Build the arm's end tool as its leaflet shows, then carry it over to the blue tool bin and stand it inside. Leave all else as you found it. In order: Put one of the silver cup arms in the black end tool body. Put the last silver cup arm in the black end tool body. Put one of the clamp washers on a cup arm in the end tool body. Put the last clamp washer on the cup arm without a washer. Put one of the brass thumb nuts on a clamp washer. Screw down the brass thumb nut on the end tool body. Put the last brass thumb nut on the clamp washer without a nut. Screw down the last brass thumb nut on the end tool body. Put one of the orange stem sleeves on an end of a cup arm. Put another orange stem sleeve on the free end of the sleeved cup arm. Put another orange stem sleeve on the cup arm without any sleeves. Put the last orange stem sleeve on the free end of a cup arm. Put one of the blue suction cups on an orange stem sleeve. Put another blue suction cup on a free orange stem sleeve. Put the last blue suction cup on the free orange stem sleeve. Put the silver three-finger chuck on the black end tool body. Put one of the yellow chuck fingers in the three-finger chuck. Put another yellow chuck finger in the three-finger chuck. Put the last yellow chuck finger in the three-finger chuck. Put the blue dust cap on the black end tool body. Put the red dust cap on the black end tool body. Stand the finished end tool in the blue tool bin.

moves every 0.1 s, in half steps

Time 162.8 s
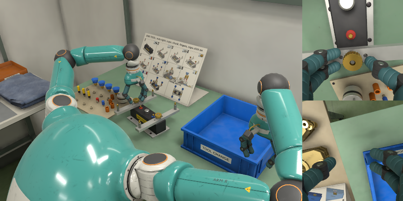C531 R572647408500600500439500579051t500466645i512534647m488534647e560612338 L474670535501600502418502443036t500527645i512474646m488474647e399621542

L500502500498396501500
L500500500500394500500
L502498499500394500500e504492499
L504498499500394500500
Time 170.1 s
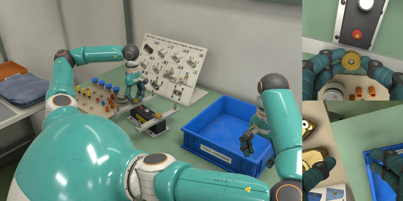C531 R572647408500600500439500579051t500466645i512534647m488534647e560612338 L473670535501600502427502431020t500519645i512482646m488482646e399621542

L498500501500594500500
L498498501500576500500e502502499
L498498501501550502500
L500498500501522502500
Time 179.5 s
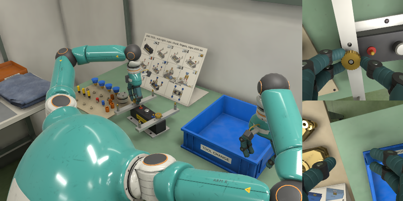C531 R572647408500600500439500579051t500466645i512534647m488534647e560612338 L474670535499600502538502408019t500518645i512481647m488482646e401619541

L499498498500554500500
L499498498500554500500
L499498498498554501500
L499498498498554501500
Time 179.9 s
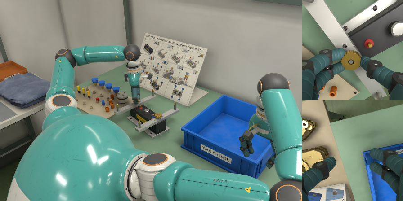C531 R572647408500600500439500579051t500466645i512534647m488534647e560612338 L474670535500600502504502400019t500518645i512481647m488482646e400620542

L501498498500556500500e496496499
L501498498500556500500
L500498500500554500500
L502500499500554500500
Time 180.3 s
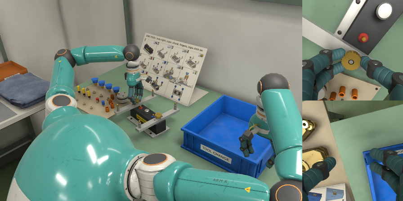C531 R572647408500600500439500579051t500466645i512534647m488534647e560612338 L474670535500600502463502407019t500518645i512482647m488482646e400620542

L502498499500554500500
L502498499500554500500
L502498499500554500500
L500496500500556500500
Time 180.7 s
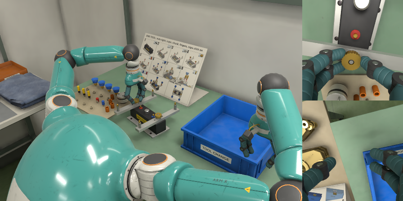C531 R572647408500600500439501579051t500466645i512534647m488534647e560612338 L473670535501600502429502430019t500518645i512482647m488482646e399621542

L500496500498556501500
L500496500498554501500e498494499
L500496500500554500500
L502496499500554500500
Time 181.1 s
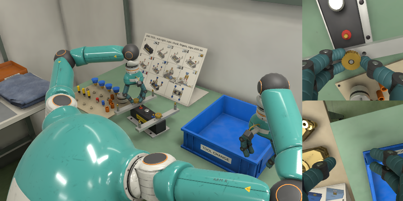C531 R572647408500600500439500579051t500466645i512534647m488534647e560612338 L473670535501600501405502469019t500519645i512482647m488483646e399621542

L502496499500542500500
L502496499500520500500
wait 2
Lt500480491i500517493m500516493
Lt500493498i500506498m500506498
Lt500501500i500499500m500499500
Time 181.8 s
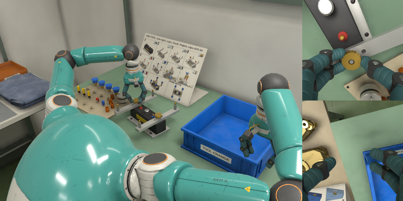C531 R572647408500600500439501579051t500466645i512534647m488534647e560612338 L473670535501600500401501483020t500519645i512482647m488483646e399621542

Lt500502500i500498500m500498500
Lt500502499i500497500m500497500
Lt500503500i500496500m500496500
Lt500506500i500493500m500492500
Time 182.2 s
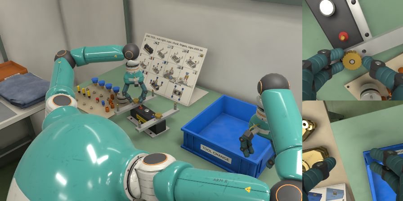C531 R572647408500600500439500579051t500466645i512534647m488534647e560612338 L474669535501600501401502483027t500523645i512478647m488479647e399621542

Li500495500m500494500
Lt500503500
hold
L500500500500496500500
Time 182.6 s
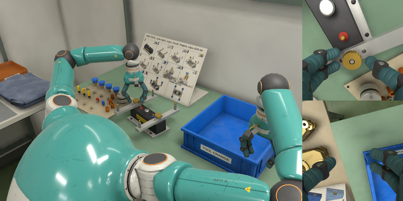C531 R572647408500600500439500579051t500466645i512534647m488534647e560612338 L474670535501600500402501483037t500528646i512474647m488473647e399621542

L500500500500478500500
L502500499500456500500
L504500499500430500500
L504500499500410500500
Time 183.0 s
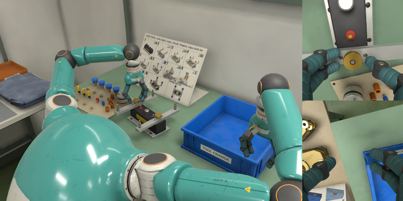C531 R572647408500600500439500579051t500466645i512534647m488534647e560612338 L474670535501600501416501445037t500528646i512473647m488473647e400621542

L502502499500404500500e499490498
L499502498500402500500
L499500498500402500500
L499500498500402500500
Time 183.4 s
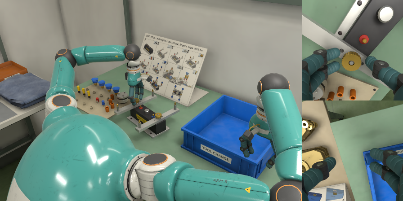C531 R572647408501600500439500579051t500466645i512534647m488534647e560612338 L474670535500600501475501403037t500528646i512473647m488473647e400620542

L500500500500402500500
L500500500500402500500
L500500500500402500500e499490498
L500500500500402500500
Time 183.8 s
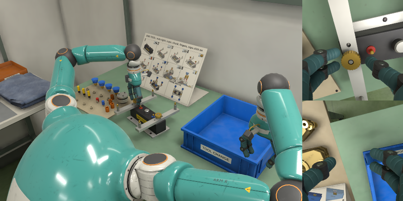C531 R572647408500600500439500579051t500466645i512534647m488534647e560612338 L474670535499600501539501408037t500528646i512473647m488473647e401619542

L501500502500404500500
L501502502500406500500
L501500502500422500500
L502500501500442500500
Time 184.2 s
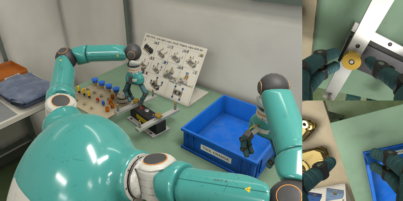C531 R572647408500600500439500579051t500466645i512534647m488534647e560612338 L474670535499600500590501456037t500528646i512473647m488473647e401618541

L502500499500466500500
L500500500
hold
hold
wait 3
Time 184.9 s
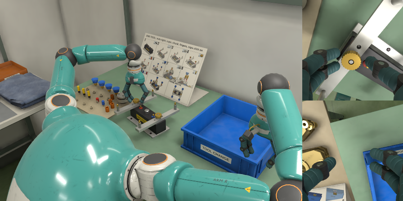C531 R572647408500600500439500579051t500466645i512534647m488534647e560612338 L474670535499600500594501465037t500528646i512473647m488473647e401618541

L500502500
hold
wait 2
Lt500495500i500506500m500505500
hold
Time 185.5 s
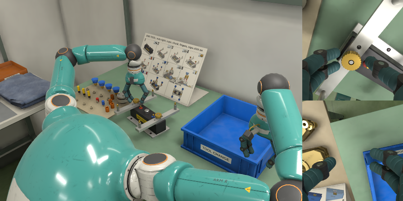C531 R572647408500600500439500579051t500466645i512534647m488534647e560612338 L474670535499600500594501465037t500528646i512474647m488473647e401618541

Lt500495500i500506500m500505500
Lt500495500i500506500m500505500
Lt500495500i500506500m500505500
Lt500495500i500501500m500505500
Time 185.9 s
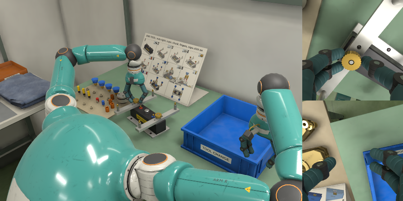C531 R572647408500600500439500579051t500466645i512534647m488534647e560612338 L474670535499600500594501465023t500521646i512480648m488480647e401618541

Lt500495498i500505498m500504499
Lt500485494i500513495m500511496
Lt500476489i500521492m500518493
Lt500481492i500517494m500515495
L500498500500512500500t500481491m500515494
L499498498500534500500t500478489i500519492m500517493e501492498
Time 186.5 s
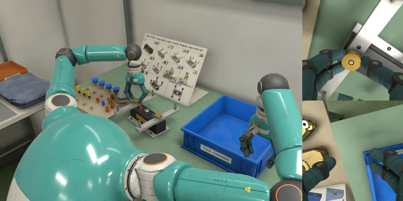C531 R572647408500600500439500579051t500466645i512534647m488534647e560612338 L474670535498600500591501459020t500519645i512482647m488482646e401618541

L499500498500550500500t500475488i500521491m500519492
L499498498500554500500t500475488i500522491m500520492
L499498498500554500500
L499498498500554500500
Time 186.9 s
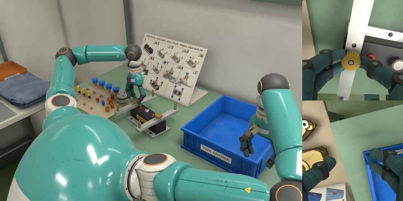C531 R572647408500600500439500579051t500466645i512534647m488534647e560612338 L474670535499600501568502427019t500518645i512482647m488482646e401618541

L499498498500546500500
L499498498500532500500
L500498500500524500500
L500498500500520500500
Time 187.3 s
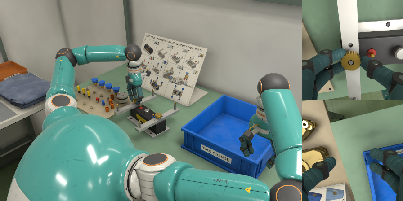C531 R572647408500600500439500579051t500466645i512534647m488534647e560612338 L474670535499600501549502413019t500518645i512482647m488482646e401619542

L500500500500496500500
hold
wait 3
Lt500481491i500516494m500515494
Lt500493497i500506498m500505498
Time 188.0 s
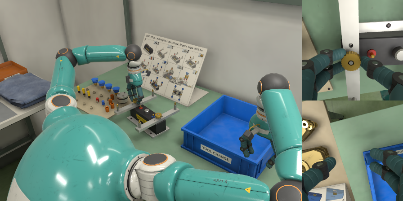C531 R572647408500600500439500579051t500466645i512534647m488534647e560612338 L474670535499600501553502415020t500519645i512482647m488481646e401619542

Lt500501500i500499500m500499500
Lt500502500i500498500m500498500
Lt500503500i500497500m500497500
Lt500503500i500497500m500496500
